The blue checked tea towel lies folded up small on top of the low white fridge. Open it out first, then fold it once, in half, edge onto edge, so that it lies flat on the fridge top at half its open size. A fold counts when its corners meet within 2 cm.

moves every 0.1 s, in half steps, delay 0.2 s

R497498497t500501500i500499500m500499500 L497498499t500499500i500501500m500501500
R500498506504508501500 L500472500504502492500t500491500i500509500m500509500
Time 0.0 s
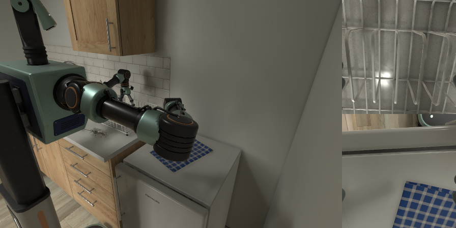C526 R498633421500600500418500557126t500425646i512574647m488574647e497562342 L414633570500600500583500444126t500575645i512426647m488426647e369594507

R507498521511518501500 L503432503510506480500t500488500i500512500m500512500
R511500532515526501500t500503501i500498501m500498501 L503418501514508472500t500489500i500511500m500511500
R513502538515530501500t500501500i500499500m500499500 L504432499512510473500t500491500i500511500m500511500
R512504540513530502500t500502501i500498501m500498501 L504454492509512478500t500493500i500511500m500511500
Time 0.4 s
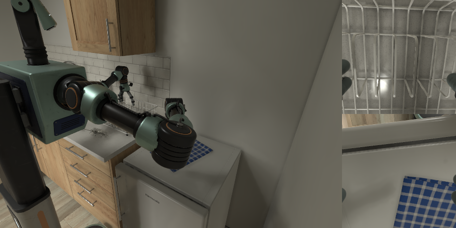C526 R499633424499600505423496563126t500426646i512572647m488572647e496568342 L415624571509599505581495441112t500566646i512436647m488436647e368595507

R512506542511530502500t500505502i500496501m500496501 L506468487508516480500t500494500i500511500m500511500
R512508540510532503500t500501500i500499500m500499500 L506480485504518482500t500494500i500511500m500511500
R512508542508532506500t500505501i500496501m500496501 L505482484502518482500t500494500i500511500m500511500
R512508540506532504500t500499500i500501500m500501500 L507484483503520484500t500493500i500511500m500511500
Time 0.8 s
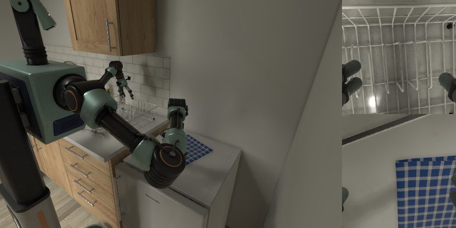C526 R502634433499599514439488578123t500430647i512570648m488570648e490589347 L417615569526596509573487433091t500557646i512448647m488448647e364598507

R512508540504532505500t500506501i500495501m500495501 L511486483503520484500t500492500i500504500m500504500
R512510540502532506500t500499499i500501499m500501499 L516486484504522482500t500491500i500505500m500505500
R511510538500532506500t500506501i500496501m500496501 L518488483504522482500t500491500
R511510538499534504500t500497499i500503499m500503499 L519488483504524482500t500501500i500501500m500501500
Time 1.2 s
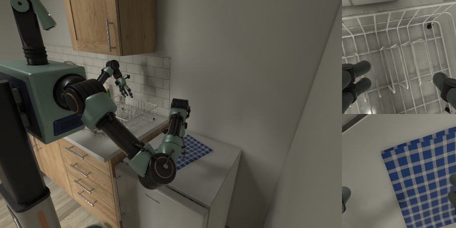C526 R506636442499598518459483590117t500433648i512567648m488567648e485605359 L419612566538592507561481423073t500549646i512458647m488458647e361601506

R510512537499532504500t500504500i500497500m500497500 L519488483505524479500t500497499i500506499m500506499
R510512535498532505500t500497498i500501498m500501498 L521490482505524479500t500497500i500502500m500502500
R510512535498532505500t500503500i500499500m500499500 L523492480505524479500i500501500m500501500
R510512535498532505500t500496499i500502499m500502499 L526492478507524477500t500497500i500502500m500502500
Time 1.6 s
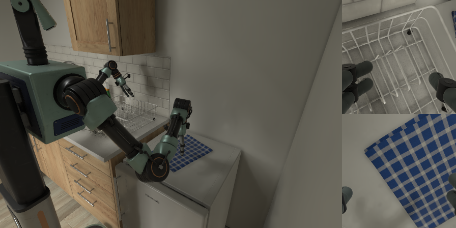C526 R508639451498598518483482597114t500434647i512566648m488566648e479614373 L424610562552585502543476413065t500544646i512462646m488462646e358603506

R509514533497532503500t500498499 L526494478507522477500t500498500i500499500m500499500
R507514533495532504500i500500499m500500499 L528494476507524477500
R509514533495532504500t500500499i500501499m500501499 L529494475507524477500
R509514531495532504500t500503500i500499500m500499500 L531496474506522475500
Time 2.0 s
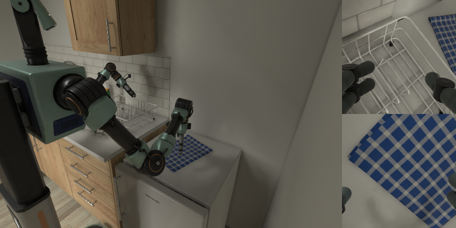C526 R511643458498599516507484599118t500432646i512567647m488567647e475618385 L431608558565576496523475406060t500540646i512463647m488463647e356606504

R508514529494532502500t500501500 L535496473506522475500
R507514527494532502500i500499500m500499500 L537496472506522475500
R509516526494532502500 L538496470506522475500
R508518525494532502500 L540496467506520475500
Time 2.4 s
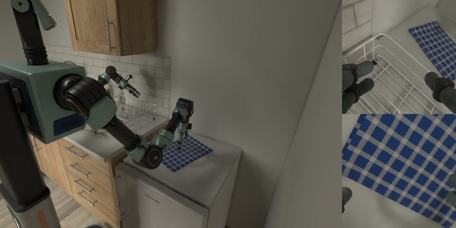C526 R513646464498599512528489595116t500434646i512567647m488567647e472619396 L437607553575565489505477403061t500540646i512462647m488462647e355609502

R507518525494532502500 L541498467506520475500
R507518525494532502500 L543498466506520475500
R506520523494532500500 L545498465506518475500
R508522523494532500500 L547498465506516475500
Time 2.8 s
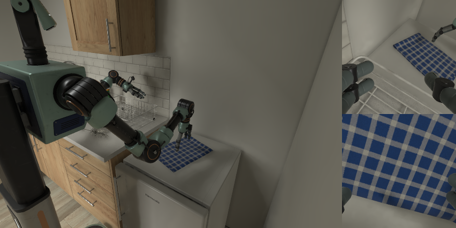C526 R515651471498600507552494585116t500433646i512566647m488566647e470618405 L448607546584550478484483403061t500540646i512462647m488462647e358610499

R505526521494532500500 L548500462506516475500
R507526519493532498500 L548500462506514475500
R505526520493530498500 L550500462504512475500
R503518514495522498500 L538498468504508482500
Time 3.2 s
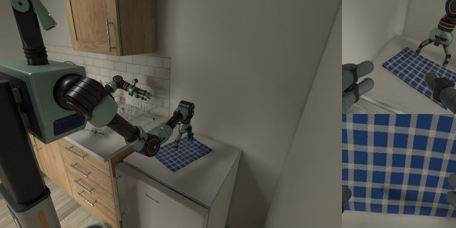C526 R517656475499600502571499570116t500433646i512566647m488566647e469615412 L458606538588535469470491405061t500540646i512462647m488462647e362611495

R500506506499510498500 L516498484
hold
hold
hold
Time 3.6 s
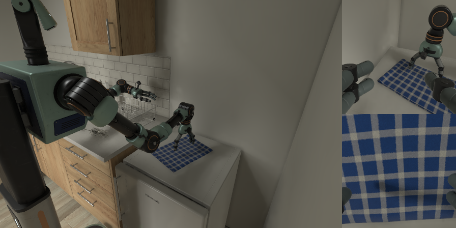C526 R518660478500600500580500560116t500433646i512566647m488566647e468613417 L465607533590526465465497406061t500540646i512462647m488462647e366612491

hold
hold
R499496496 L496496499
hold
hold
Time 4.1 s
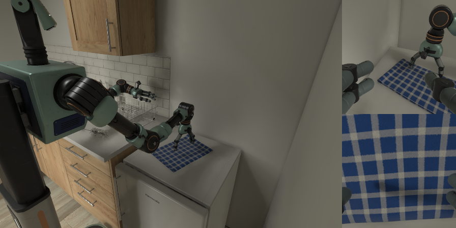C526 R518660478500600500580500560116t500433646i512566647m488566647e468614416 L465607533590526465465497406061t500540646i512462647m488462647e366612491

hold
R497502499
R497526499
R497550499
R497550499
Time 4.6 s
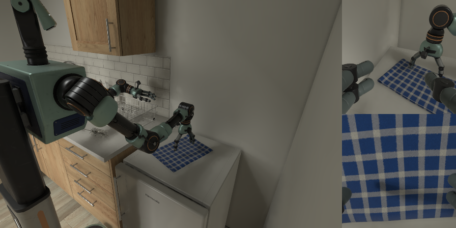C526 R518660478500600500580500560116t500433646i512566647m488566647e469614416 L465606533590526465465497406061t500540646i512462647m488462647e366612491

R497536499
R497522499
R497512499
hold
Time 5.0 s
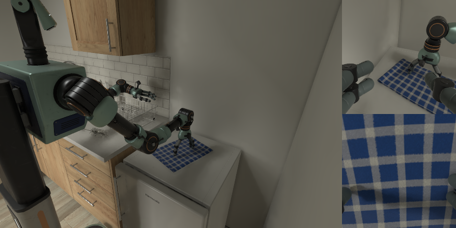C526 R518668478500600500580500561116t500433646i512566647m488566647e467615416 L465606533590526465465497406061t500540646i512462647m488462647e366612491

hold
hold
R496500501500484500500
R495502504500468500500
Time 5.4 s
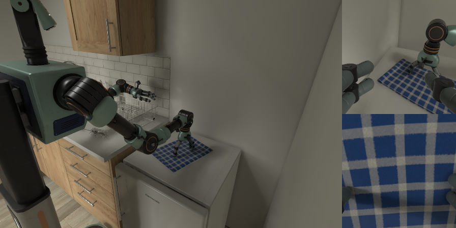C526 R518671478500600500580500561116t500433646i512566647m488566647e467615416 L464606533590526465465497406061t500540646i512462647m488462647e366612491

R495502504500460500500
R495500504500458500500
R495500504500460500500 L499498498
R495500504500458500500t500499500
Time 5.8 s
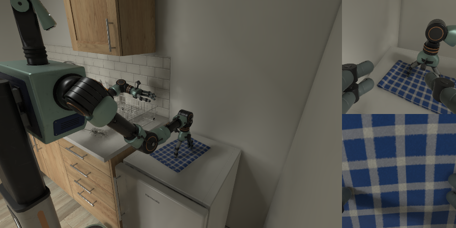C526 R518671479500600500567500574116t500433646i512566647m488566647e467614417 L464606533590526465465497406061t500540646i512462647m488462647e366612491

R495500504500458500500
R495500504500458500500
R495500504500458500500
R495502504500460500500m500501500
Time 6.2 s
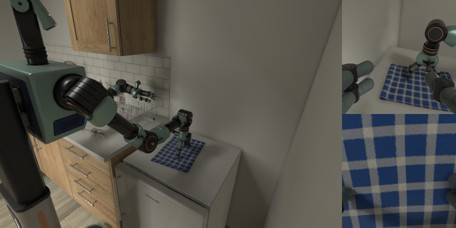C526 R517671480500600500546500589116t500433646i512566647m488566647e466614418 L465606533590526465465497406061t500540646i512462647m488462647e366612491

R495502504500460500500
R495500504500458500500
R495500504500458500500t500501500
R495502504500458500500
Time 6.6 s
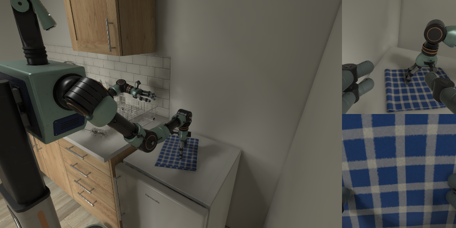C526 R516671481500600500516500599117t500432646i512566647m488566647e466614418 L465606533590526465465497406061t500540646i512462647m488462647e366612491

R495502504500458500500
R495500504500458500500
R495500504500458500500
R495500504500458500500
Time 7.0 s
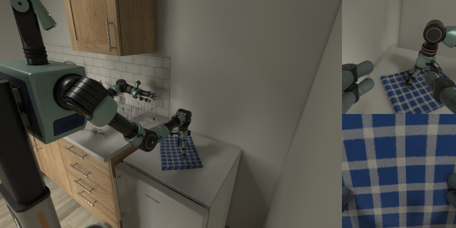C526 R516671482501600500486500599116t500433645i512566646m488566647e466614419 L465606533590526465465497406061t500540646i512462647m488462647e366612491

R493500504500458500500
R493500504500458500500
R495500504500458500500
R495500504500458500500
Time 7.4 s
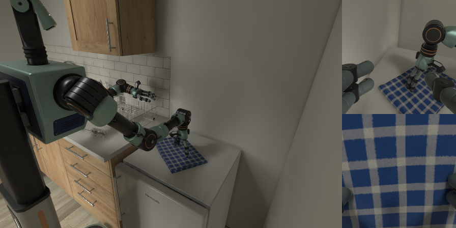C526 R515671483500600500458500591116t500433645i512566646m488566647e465613420 L465606533590526465465497406061t500540646i512462647m488462647e366612491

R495500504500458500500
R495500504500458500500
R495500504500460500500
R495500504500460500500i500500501
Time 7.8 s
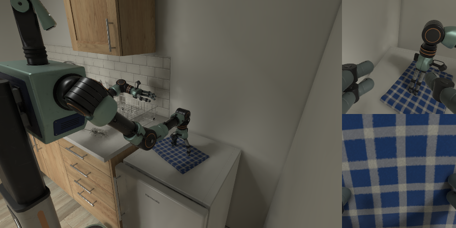C526 R514671485500600501433500574116t500433645i512566646m488566647e465613421 L465606533590526465465497406061t500540646i512462647m488462647e366612491

R495500504500458500500
R495502504500458500500
R495502504500458500500
R495500504500458500500
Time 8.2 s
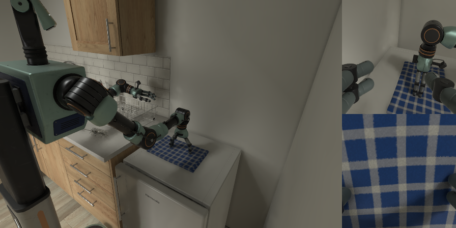C526 R514671486500600501417500555116t500433645i512566647m488566647e465612422 L465606533590526465465497406061t500540646i512462647m488462647e366612491

R495502504500458500500t500499500
R495502504500462500500
R496500501499476498500i500500499
hold
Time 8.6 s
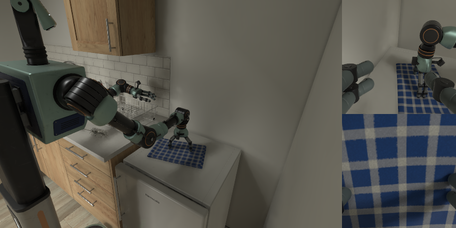C526 R513671487500600501404500528116t500433645i512567647m488566647e465612423 L465606533590526465465497406061t500540646i512462647m488462647e366612491

Ri500500499
R499502496498498501500
Ri500499500m500499500
hold
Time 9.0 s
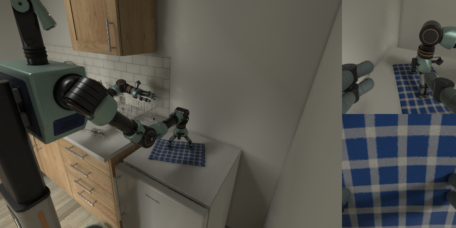C526 R513671488500600501401500514117t500432645i512567646m488566647e464612424 L465606533590526465465497406061t500540646i512462647m488462647e366612491

R497500497t500502500i500497500m500498500
R497470497500500500500t500510500i500489500m500490500
R499432496t500512500i500487500m500488500
R501426497502506499500t500510500i500487500m500488500
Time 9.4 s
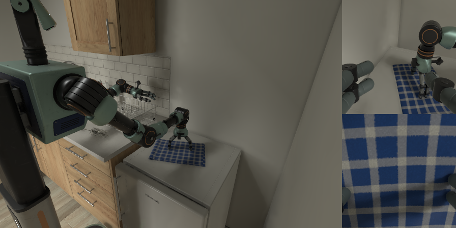C526 R513671488500600500401500514115t500433645i512565646m488565647e465611424 L465606533590526465465497406061t500540646i512462647m488462647e366612491

R500450494503514501500t500507500i500487500m500488500
R501480489501520502500t500505500i500487500m500488500
R507492485501526502500t500505500i500487500m500488500
R514500480501530502500t500507500i500487500m500488500
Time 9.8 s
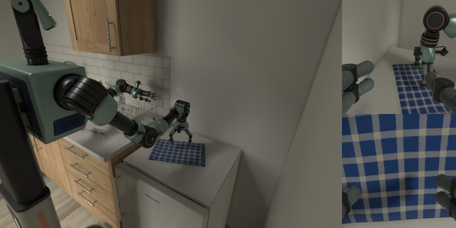C526 R513659487500600501402499520087t500445646i512549646m488550647e465611423 L465606533590526465465497406061t500540646i512462647m488462647e366612491

R521502474501532502500t500508500i500488500m500488500
R524502466500532500500t500509500i500494500m500488500
R528502459500534500500t500510500i500495500m500495500
R534504450500536500500t500510500i500496500m500495500
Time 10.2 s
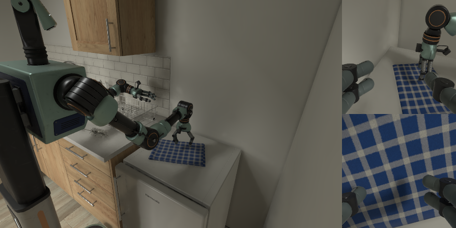C526 R516659483499600502408498539068t500452646i512536646m488538647e468612420 L465606533590526465465497406061t500540646i512462647m488462647e366612491

R541504446498536501500t500512500
R543508441498536501500t500505499i500495499m500494499
R546510438497536499500t500501500i500500501m500499500
R551510432497536499500t500503500i500499500m500498500
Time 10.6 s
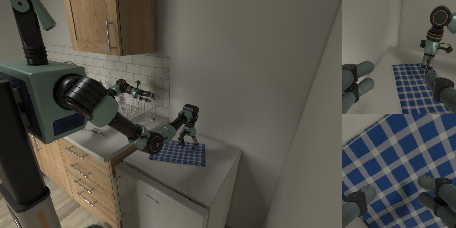C526 R525660472499600501423498564048t500465646i512530646m488530647e472613413 L465606533590526465465497406061t500540646i512462647m488462647e366612491

R555512426499534498500t500512498i500493499m500493499
R540510444499524498500t500504500i500501500m500501500
R515504476i500502500
R501498496500502500500t500496501i500504501
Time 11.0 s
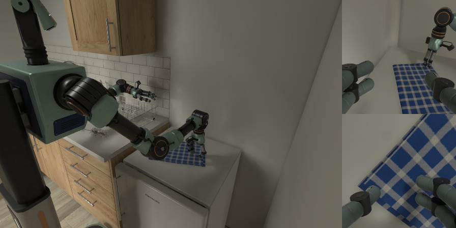C526 R536663458500600500441500581037t500472645i512526646m488526646e479612402 L465606533590526465465497406061t500540646i512462647m488462647e366612491

R496496501
hold
R498510505
R498524511
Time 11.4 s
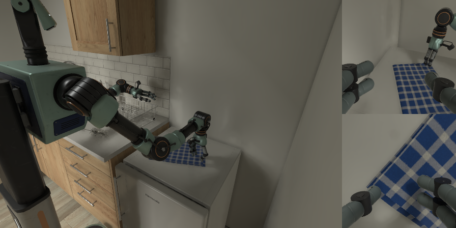C526 R537664457500600500443500582042t500470645i512530647m488529646e480612400 L465606533590526465465497406061t500540646i512462647m488462647e366612491

R498528511
R496522508
R498514501
R497508499
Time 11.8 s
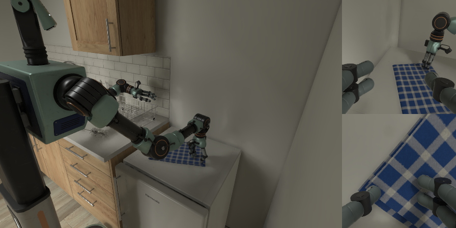C526 R537669459500600500443500582043t500469645i512530647m488529646e479612403 L465606533590526465465497406061t500540646i512462647m488462647e366612491

hold
R497500499
hold
hold
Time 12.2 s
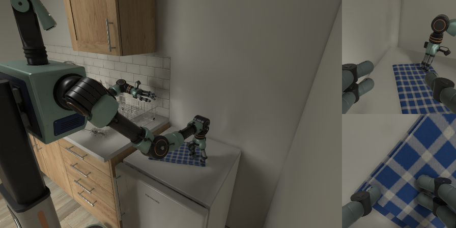C526 R537671459500600500443500582043t500469645i512530647m488529646e479612403 L465606533590526465465497406061t500540646i512462647m488462647e366612491

Rt500501500i500498500m500499500
Rt500505500i500495500m500496500
hold
Ri500495500m500496500
Rt500505500i500495500m500496500
Ri500495500m500496500
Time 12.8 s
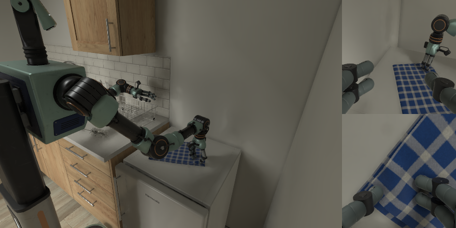C526 R537671459500600500443500582037t500472645i512527647m488527646e479612403 L465606533590526465465497406061t500540646i512462647m488462647e366612491

Rt500505500i500495500m500496500
Rt500505500i500494500m500496500
Rt500505500m500496500
Rt500505500i500494499m500496500
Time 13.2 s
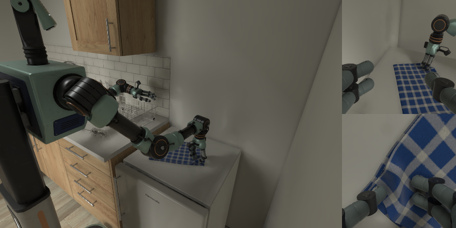C526 R537671459500600500443500582028t500477645i512523647m488522646e479612403 L465606533590526465465497406061t500540646i512462647m488462647e366612491

Rt500505500i500494499m500496500
Rt500505500i500494499m500496500
Rt500505500i500495500m500496500
Rt500505500i500496500m500496500
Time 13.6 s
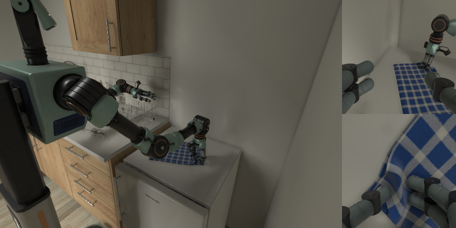C526 R537671459500600500443500582018t500482645i512517646m488518646e479612403 L465606533590526465465497406061t500540646i512462647m488462647e366612491

Rt500505500i500496500m500496500
Rt500505500i500495500m500495500
Rt500505500i500495500
Rt500506500i500495500m500495500
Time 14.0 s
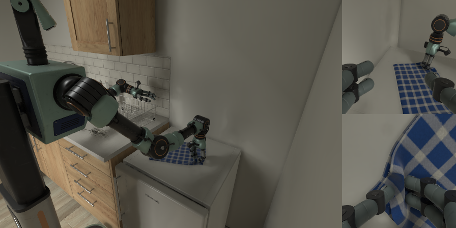C526 R537670459500600500443500582010t500487646i512514647m488514646e479612403 L465606533590526465465497406061t500540646i512462647m488462647e366612491

Rt500506499i500494499m500495500
Rt500506499i500493499m500495500
Rt500506499m500495500
Rt500502499i500493499m500494499
Ri500498499m500493499
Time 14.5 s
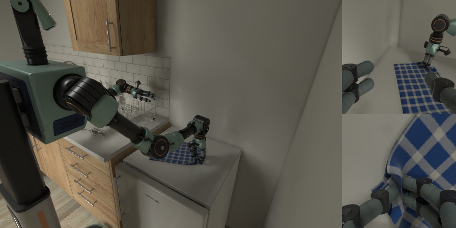C526 R537670459500600500443500582001t500491647i512510648m488509647e479612403 L465606533590526465465497406061t500540646i512462647m488462647e366612491

Rm500492499
hold
Rt500508496i500493497m500493496
Rt500517492i500486494m500488493
Rt500525486i500480490m500482489
Rt500525486i500479490m500480490
R497488499
R496472499
R492446507
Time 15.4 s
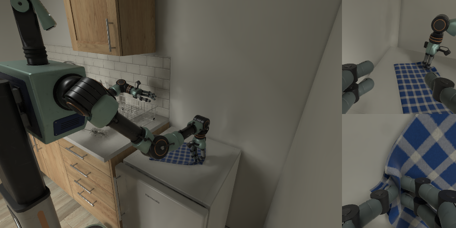C526 R537670459500600500443500582000t500491646i512508647m488507647e479612403 L465606533590526465465497406061t500540646i512462647m488462647e366612491

R484424514499500503500
R486436513499500504500
R492470507
R496492501
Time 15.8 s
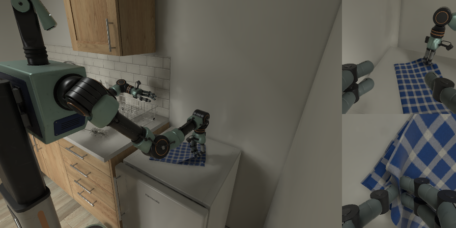C526 R536663460500600500443500582000t500491646i512507647m488507647e480611404 L465606533590526465465497406061t500540646i512462647m488462647e366612491

hold
hold
hold
hold
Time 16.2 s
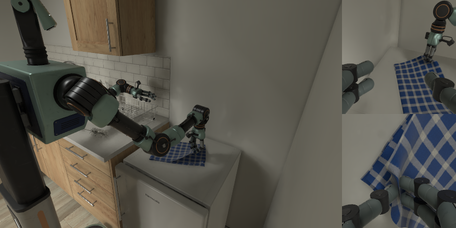C526 R534657462498600500443499582000t500491646i512507647m488507648e480610405 L465606533590526465465497406061t500540646i512462647m488462647e366612491

R496496499
hold
hold
R480478511501514497500
R464458523501528497500
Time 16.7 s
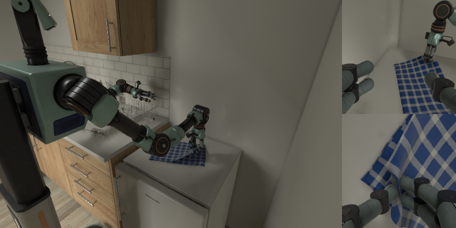C526 R534657462498600500443499582000t500491646i512507647m488507648e480610405 L465606533590526465465497406061t500540646i512462647m488462647e366612491

R455448528504534499500
R455450530504534501500
R456456532507532502500
R457458534511532502500
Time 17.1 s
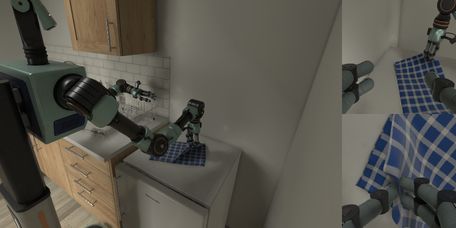C526 R528649467499600502460498591000t500491646i512507647m488507647e478611406 L465606533590526465465497406061t500540646i512462647m488462647e366612491

R459464535514532504500
R459466535514532504500
R458468538515532506500
R457472540514530510500
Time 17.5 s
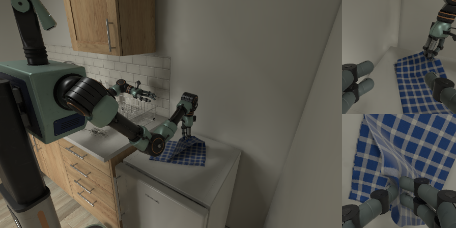C526 R519641474499599511483489598000t500491646i512507647m488507647e475613409 L465606533590526465465497406061t500540646i512462647m488462647e366612491

R459476542513530513500
R461476545510530516500
R462476549507530519500
R463478553505530520500
